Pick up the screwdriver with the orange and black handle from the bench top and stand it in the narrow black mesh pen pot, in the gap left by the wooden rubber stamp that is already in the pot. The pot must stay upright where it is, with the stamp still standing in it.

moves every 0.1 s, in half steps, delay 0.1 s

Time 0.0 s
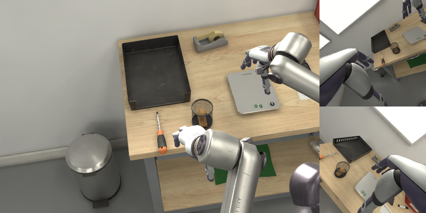C552 R558762473501600501458499591106t516488636i528615637m505616638r482616634 L506745389499600502541502409106t517512636i528385637m506384638r482384634

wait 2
Rr501490502
Rr504459498
Rr506431479
Rr505433459
Rr503460465
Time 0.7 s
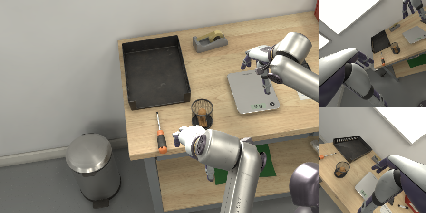C552 R558762473501600501458499591106t516488636i528615637m505616638r487559625 L506745389499600501541502409106t517512636i528385637m505384638r482384634

Rr501484475
Rr500495488
Rr500497492
R486502498500496500500t500506501i499494501m500494500
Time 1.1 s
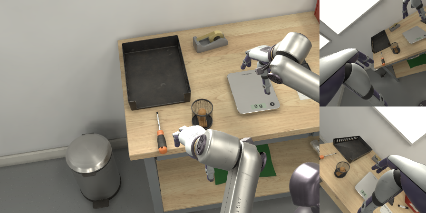C552 R558762473501600501458499591106t516488636i528615637m505616638r489532591 L506745389499600501541502409106t517512636i528385637m506384638r482384634

R465508496500492500500t500511501i499489501m500488500
R435518494500486500500t500512501i499488500m500488500
R413528491500478500500t500512500i499490499m500488500
R401534488500474500500t500512500i499490500m500488500
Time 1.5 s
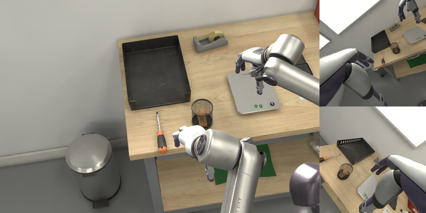C552 R548764472501600501451499587087t517499637i527603638m505604638r489531588 L506745389499600501541502409106t517512636i528385637m505384638r482384634

R399534487500472500500t500511500i499490500m500489500
R401534488499472502500t500508500i500495500m500496499r500500498
R399538492499472502500t500501500i500499500m500498500r500501500
R397540491500470500500t500501500i500499500m500498500r500500501
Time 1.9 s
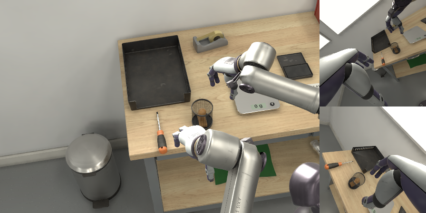C552 R526772469501600501434500575065t517512637i526593638m505593637r489531587 L506745389499600501541502409106t517512636i528385637m505384638r482384634

R402542486500468500500t500512499i499492500m500492499r500499498
R408542487501466503500t500501500i500498500m500499500r500500501
R408546491501464503500t500506500i500496500m500497500r500500499
R414550493499464502500t500494500i500502500m500503501r500500501
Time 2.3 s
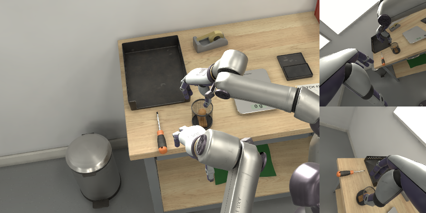C552 R505781467501600502418500557056t517516637i526589638m505589637r489530587 L506745389499600501541502409106t517512636i528385637m506384638r482384634

R421556492499464502500t500496500i500502500
R431556494499464502500r500500501
R437558499499462502500
R448560499499464502500
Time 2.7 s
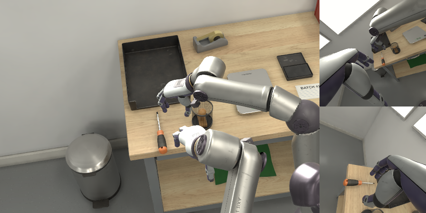C552 R488793465500600501405500532062t517513637i526591638m506591638r489530588 L506745389499600502541502409106t517512636i528385637m506384638r482384634

R453566497500464500500
R464566498500464500500
R471568496499462502500
R479564498499466502500
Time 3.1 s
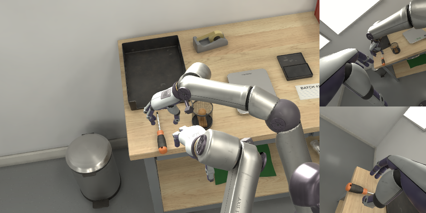C552 R479807465500600501400500505062t516513637i526591638m505591638r489530588 L506745389499600502541502409106t517512636i528385637m505384638r482384634

R487556499500472500500
R494546498500482500500
R494538498500490500500
R498522499
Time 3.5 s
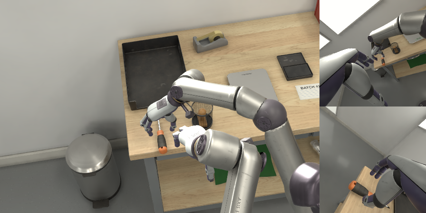C552 R476819464499600501401499487062t516513637i526591638m506591638r489530588 L506745389499600502541502409106t517512636i528385637m506384638r482384634

R500510500
hold
hold
R499516497
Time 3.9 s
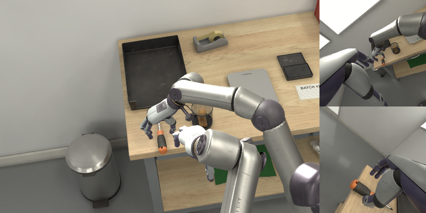C552 R476821464499600501401500486062t516513637i526591638m505591638r489530588 L506745389499600501541502409106t517512636i528385637m505384638r482384634

R498534495
R498550495
R498552495
R500548496
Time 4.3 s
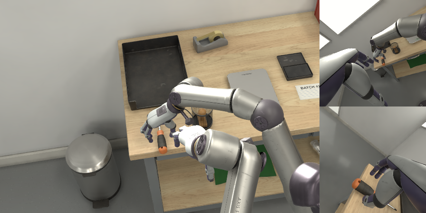C552 R475828463499600501401500486062t516513637i526591638m506591638r489530588 L506745389499600501541502409106t517512636i528385637m505384638r482384634

R501538498
R500526500
R500516500
R500506500
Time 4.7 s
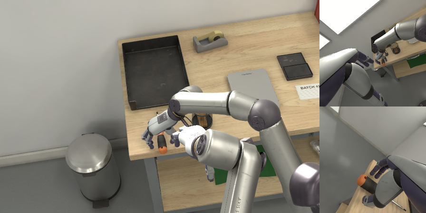C552 R475836463499600501401500486062t516513637i526591638m506591638r489530588 L506745389499600501541502409106t517512636i528385637m505384638r482384634

hold
hold
Rt500503500i500497500m500497500
Rt500509500i499492500m500491500
Rt500512500i499488500m500488500
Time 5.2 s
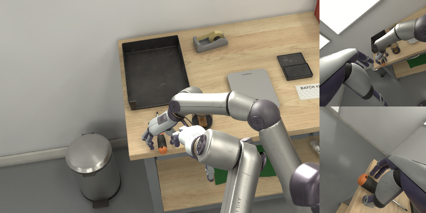C552 R475836463499600501401500486056t517516637i526588638m505587638r489530588 L506745389499600501541502409106t517512636i528385637m505384638r482384634

Rt500511500i499488500m500487500
Rt500510500i499487500m500487500
Rt500510500i499494500m500494500
Rt500503500i499494500m500495500
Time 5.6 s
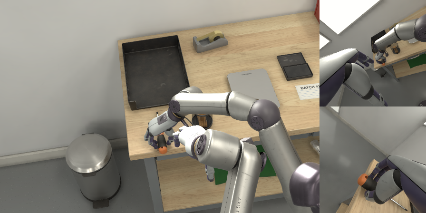C552 R475836463499600501401500486030t517527637i524573638m506573639r489530588 L506745389499600501541502409106t517512636i528385637m506384638r482384634

Rt500505498i500496499m500496498r500500499
Rt501516495i499490497m500490496r500499496
Rt503528490i499486495m500486493r500498495
R502498501t503530489i499486495m500485493r500499495
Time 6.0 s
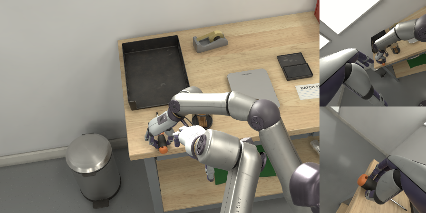C552 R475836463499600501401500486027t516528637i524571638m506571638r489530585 L506745389499600501541502409106t517512636i528385637m506384638r482384634

R502478501t503531489i499484495m500484493r500499495
R502452501499502502500r500499495
R501422503492506503500r500499495
R501404507484510506500t503530490r500499495
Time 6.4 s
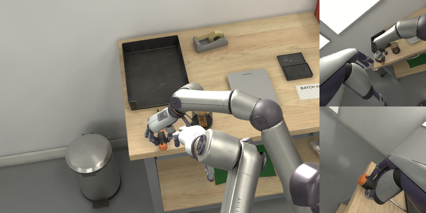C552 R476827463498600499401498488026t517529636i524571638m506571638r489528579 L506745389499600501541502409106t517512636i528385637m505384638r482384634

R504398511475514507500t502529490i499485495m500485494r500499495
R512404514470516509500t502528491r500499495
R518408519467518510500t502527492i499486496m500486495r500500496
R524414521467518510500t502526492i499487496m500487495r500500497
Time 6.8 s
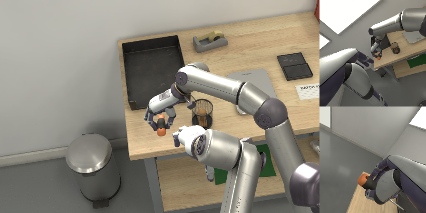C552 R478806465490597479400490501026t517528637i524571638m505571638r489527573 L506745389499600502541502409106t517512636i528385637m506384638r482384634

R527420524467518510500t502525492r500501498
R528424525467518510500t502524493i499488497m500488495
R531434529467518510500t501523494
R535442530467518512500
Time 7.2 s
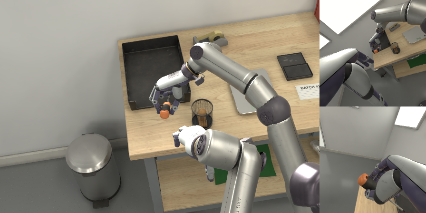C552 R483789470479589459403485518027t517528637i524571638m506571638r489528571 L506745389499600502541502409106t517512636i528385637m505384638r482384634

R537452531467518512500t501522493i499489496m500489495
R538458534467518510500t501521494i499490497
R539466536466518509500t501520494m500490496
R536472533467518510500t501523493i499489497m500489495
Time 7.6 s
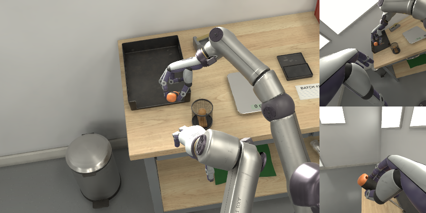C552 R491779476466574442408484535027t517528637i524571638m506571638r489528571 L506745389499600502541502409106t517512636i528385637m505384638r482384634

R537476531467518510500t501524492
R538480527467518510500t501525492i499488496m500488495
R537488527467518510500
R533490525467520510500t502525492
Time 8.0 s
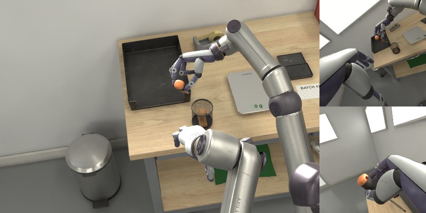C552 R499774482452555432415488550026t517528637i524571638m505571638r489528571 L506745389499600502541502409106t517512636i528385637m506384638r482384634

R528492525467518510500t502526492m500487494
R527494523467518510500i499487496
R523498518469518511500
R520498515469518511500
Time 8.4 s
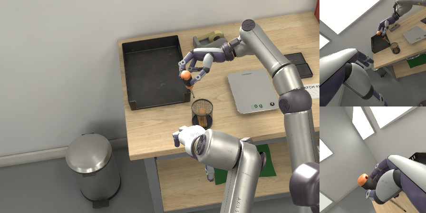C552 R504772486439534429423495564026t517528637i524571638m506571638r489528571 L506745389499600502541502409106t517512636i528385637m505384638r482384634

R513502510473516508500
R509502504478514506500
R504502502483510504500
R502500501488506503500
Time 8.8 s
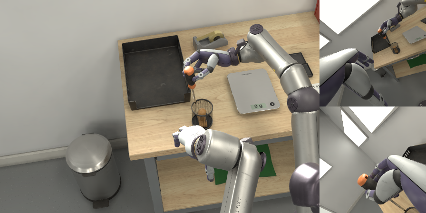C552 R505771488430518431430504572026t517528637i524571638m505571638r489528571 L506745389499600501541502409106t517512636i528385637m506384638r482384634

hold
hold
hold
R501514503
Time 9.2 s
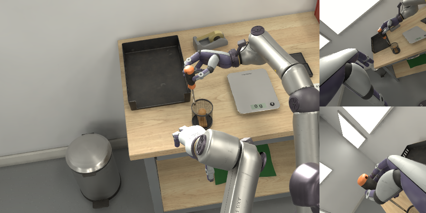C552 R505771488429516431431505572026t517528637i524571638m505571638r489528571 L506745389499600501541502409106t517512636i528385637m506384638r482384634

R500528504
R499544502501500498500
R499554497
R496560498501500498500
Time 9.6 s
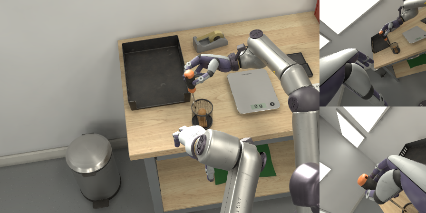C552 R505780488429517431431505572026t517528637i524571638m505571638r489528571 L506745389499600501541502409106t517512636i528385637m505384638r482384634

R496560498
R500560500
R506556502
R506550502
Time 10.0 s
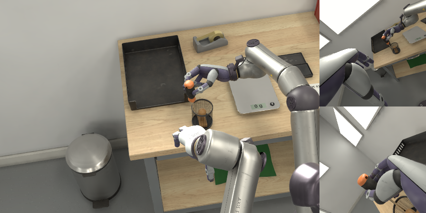C552 R505793488429517431431505572026t517528637i524571638m506571638r489528571 L506745389499600502541502409106t517512636i528385637m506384638r482384634

R504540500
R503530499
R500520500
R498512499
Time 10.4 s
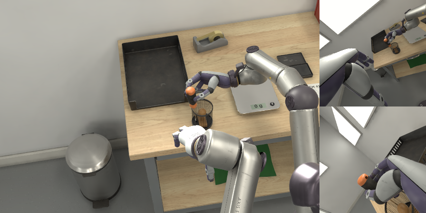C552 R506800488430517431431505572026t517528637i524571638m506571638r489528571 L506745389499600502541502409106t517512636i528385637m505384638r482384634

R500508500
R500504500
hold
R500504500501500498500
hold
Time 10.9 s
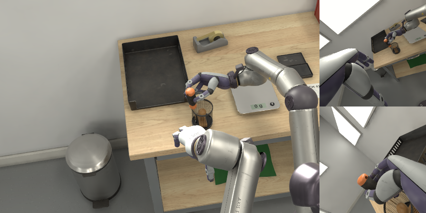C552 R506800488429517431431505572026t517528637i524571638m505571638r489528571 L506745389499600501541502409106t517512636i528385637m505384638r482384634

R500500500500500500500
hold
hold
hold
R500500500t500526492i499488496m500488495
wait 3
Rt500524492
Rt500512497i500494498m500494498
Rt500499500i500501500m500501500
hold
Rt500499500i500502500m500502500
Rt500499500i500502500m500502500
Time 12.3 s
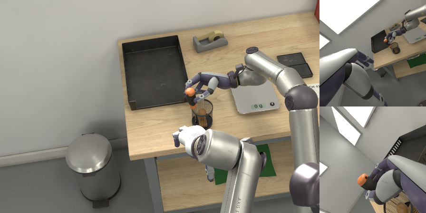C552 R506800488429517431431505572031t517526637i524573638m505573638r489528571 L506745389499600501541502409106t517512636i528385637m506384638r482384634

Rt500497500i500503500m500503500
Rt500492500i501509500m500509500r500500507
Rt500491500i501512500m500512500r500501512
Rt500494500i501509500r500501512
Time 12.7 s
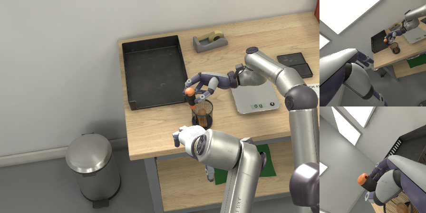C552 R506800488429517431431505572046t517519637i525582638m506582638r489528577 L506745389499600501541502409106t517512636i528385637m505384638r482384634

Rr500502510
hold
Rr500501504
Rr500501502
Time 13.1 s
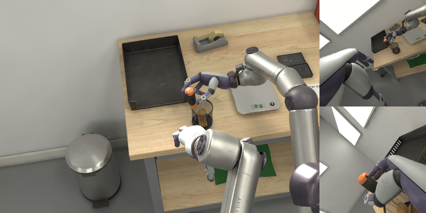C552 R506800488429517431431505572053t517516637i526586638m506586638r489530588 L506745389499600501541502409106t517512636i528385637m505384638r482384634

hold
R505500504
R515498511
R524496519
R532490527
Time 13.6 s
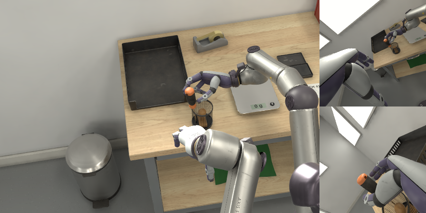C552 R509800490429517431431505572053t517516637i526586638m506586638r489531588 L506745389499600502541502409106t517512636i528385637m506384638r482384634

R539482536
R544472545
R541464546
R535454539
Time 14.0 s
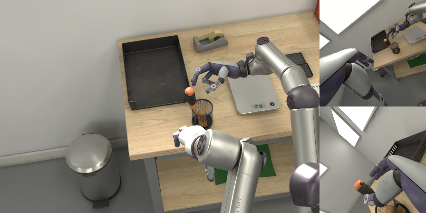C552 R517794499429518431431505572053t517516637i526586638m505586638r489531588 L506745389499600502541502409106t517512636i528385637m505384638r482384634

R530454532
R518458523
R508472512
R503488503
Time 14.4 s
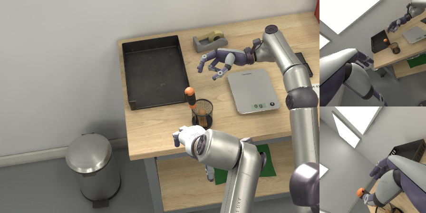C552 R522785504430518431431505572053t517516637i526586638m505586638r489531588 L506745389499600502541502409106t517512636i528385637m505384638r482384634

hold
hold
hold
hold
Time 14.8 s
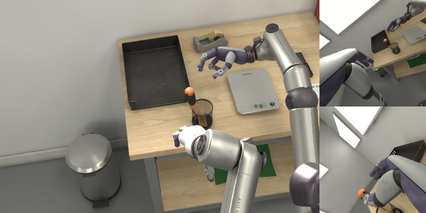C552 R522785504429517431431505572053t517516637i526586638m506586638r489531588 L506745389499600501541502409106t517512636i528385637m505384638r482384634

hold
hold
hold
hold
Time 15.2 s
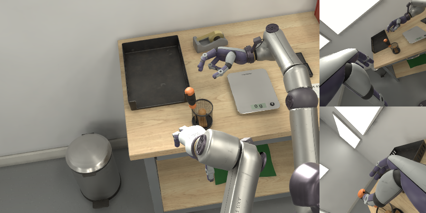C552 R522785504429517431431505572053t517516637i526586638m505586638r489531588 L506745389499600501541502409106t517512636i528385637m506384638r482384634

done
